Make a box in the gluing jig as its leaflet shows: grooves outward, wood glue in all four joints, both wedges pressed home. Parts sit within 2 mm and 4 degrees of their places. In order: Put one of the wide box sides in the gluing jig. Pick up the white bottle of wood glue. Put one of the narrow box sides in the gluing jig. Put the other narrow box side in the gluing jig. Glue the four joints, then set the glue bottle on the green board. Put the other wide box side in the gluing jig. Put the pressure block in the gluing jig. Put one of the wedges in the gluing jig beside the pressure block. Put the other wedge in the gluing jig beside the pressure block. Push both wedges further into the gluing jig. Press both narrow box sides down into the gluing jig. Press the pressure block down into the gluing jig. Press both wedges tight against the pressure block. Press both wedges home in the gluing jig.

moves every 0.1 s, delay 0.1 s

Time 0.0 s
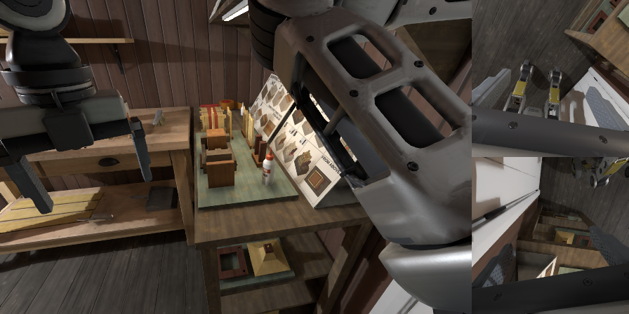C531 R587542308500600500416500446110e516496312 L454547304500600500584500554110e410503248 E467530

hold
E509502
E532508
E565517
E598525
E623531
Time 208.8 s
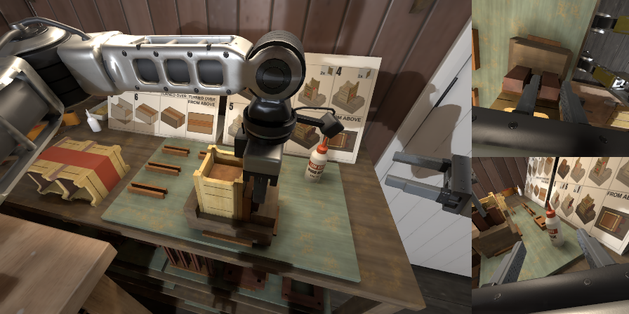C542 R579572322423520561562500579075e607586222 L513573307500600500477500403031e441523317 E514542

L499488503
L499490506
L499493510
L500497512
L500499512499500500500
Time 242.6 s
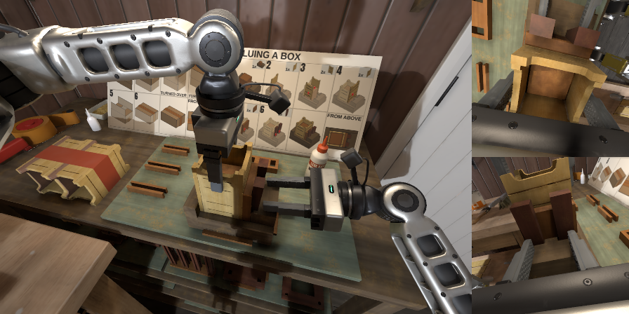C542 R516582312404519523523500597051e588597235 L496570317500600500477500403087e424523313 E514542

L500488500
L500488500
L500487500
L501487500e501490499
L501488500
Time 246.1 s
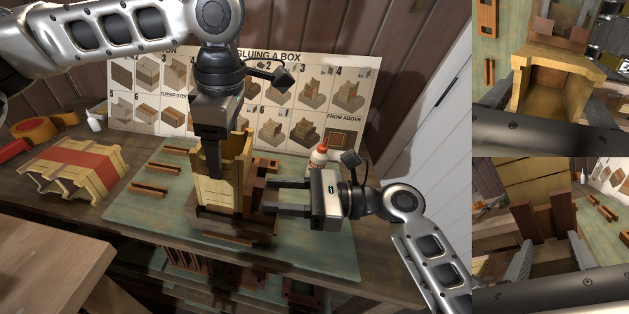C542 R516582312404519523523500597051e588597235 L496562317500600500477500403087e425519313 E514542

R501498500 L500500500
hold
hold
hold
hold
hold
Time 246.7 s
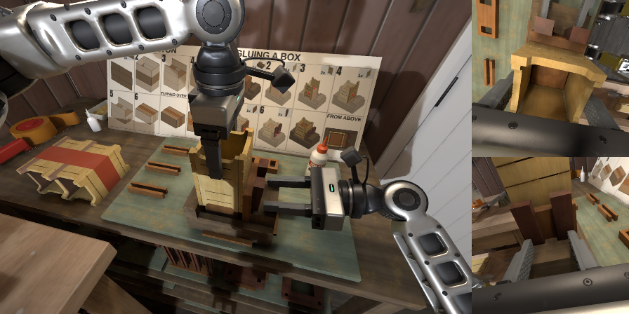C542 R516582312405521523523500597051e588597235 L496562317500600500477500403087e425519313 E514542

hold
R500498500500500500540
R500496500500500500540
R499494500500500500540
R497494500
R493495501
R490496502
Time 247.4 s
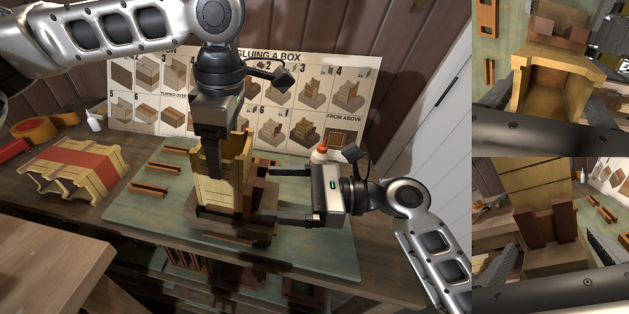C542 R516579312405521523523500597102e589596237 L496562317500600500477500403087e425519313 E514542

R488497503
R487498503
R488499503
R491500502
R495500501
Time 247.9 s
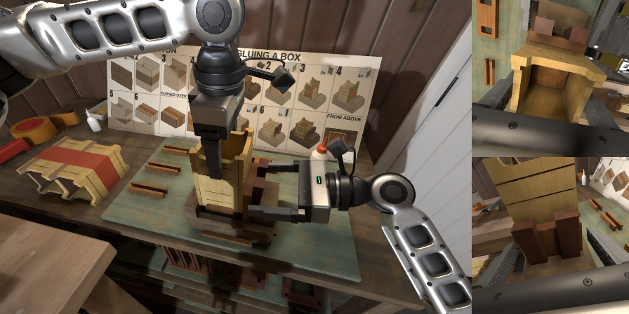C542 R510578313405521522523500597102e586597240 L496562317500600500477500403087e425519313 E514542

hold
hold
R500500500
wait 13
R500500500500500500497
R500500500500500500508
R500500500500500500497
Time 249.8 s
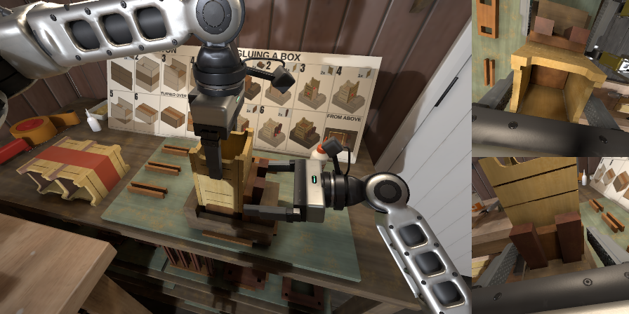C542 R508578314405521523523500597099e585597240 L496562317500600500477500403087e425519313 E514542

hold
R500500500500500500497
hold
R500500500500500500497
hold
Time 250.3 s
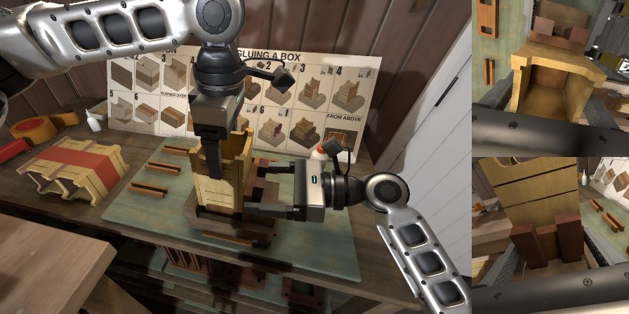C542 R508578314405521523523500597092e585597240 L496562317500600500477500403087e425519313 E514542

R500500500500500500497
hold
hold
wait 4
R500500500500500501500
R501500500500500502500
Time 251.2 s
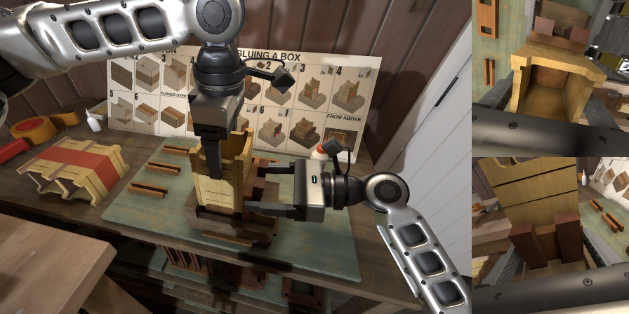C542 R508578314405521523523500597088e585597240 L496562317500600500477500403087e425519313 E514542

R501500499501500503500
R502500499501500504500
R501501499
R501503499
R501504499
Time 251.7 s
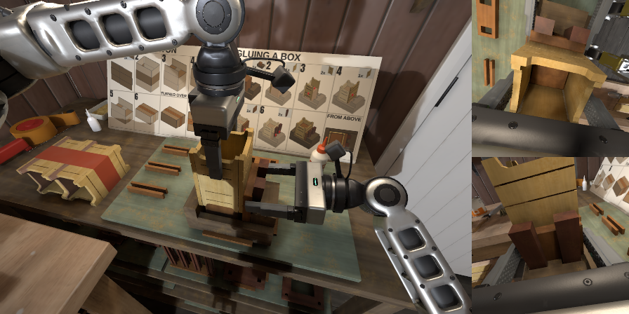C542 R508578314404515523523500597088e584598239 L496562317500600500477500403087e425519313 E514542

R501506499
hold
hold
hold
hold
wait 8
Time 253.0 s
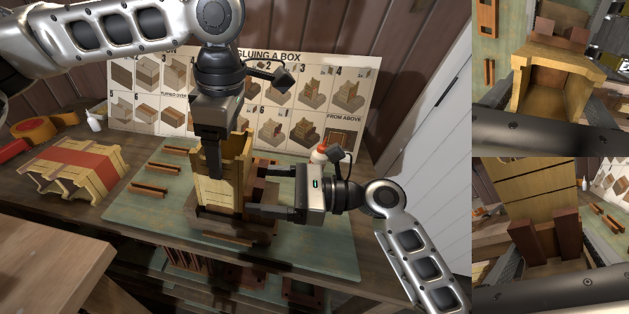C542 R509579314404515523523500597088e584598238 L496562317500600500477500403087e425519313 E514542

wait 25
R500501500500500499490
R500500500500500499490
R500499500500500500490
R500498499
hold
hold
hold
hold
hold
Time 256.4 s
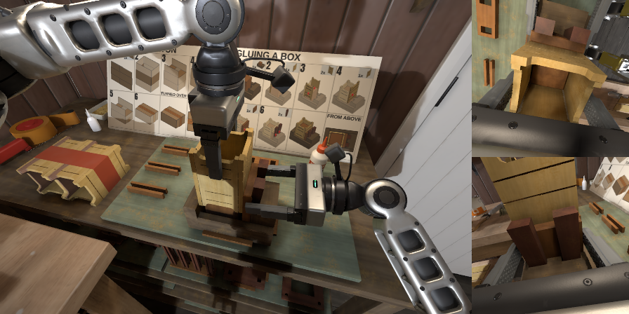C542 R509579314404515523523500597087e584598238 L496562317500600500477500403087e425519313 E514542

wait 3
R501498499500500501500
R502498499501500503500
R502498499501500504500
R502498500501500504500
R502498500
L501500500
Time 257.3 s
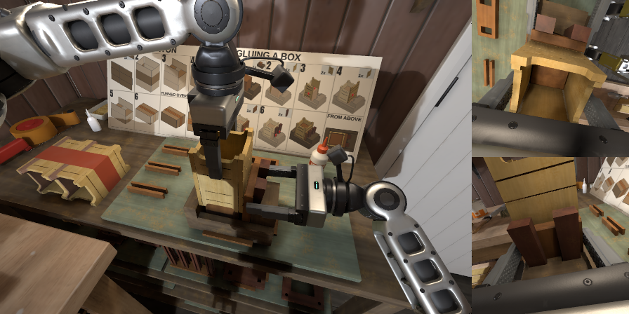C542 R509579313403512523523500597087e583599237 L496562317501600500477500403087e424519313 E514542

hold
hold
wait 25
R502501500
R501503500
R501505500
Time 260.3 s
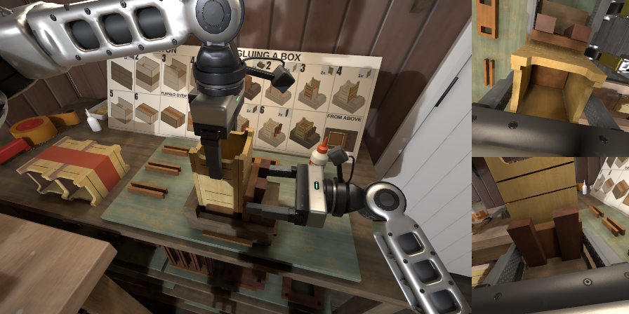C542 R509579313403511523523500597087e583599237 L496562317500600500477500403087e425519313 E514542

R501508500
R501510500
R501511500
R501513500
R501514500
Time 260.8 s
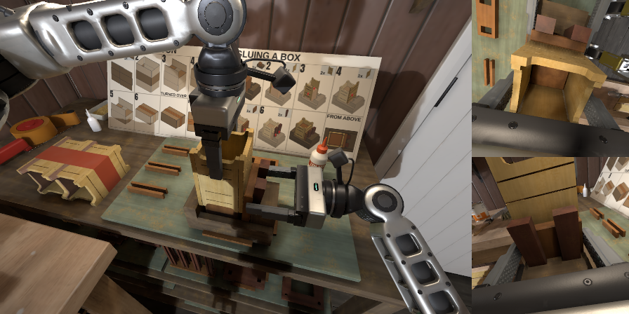C542 R509579314403509523523499597087e582599236 L496562317499600500477500403087e425519313 E514542

hold
hold
hold
hold
hold
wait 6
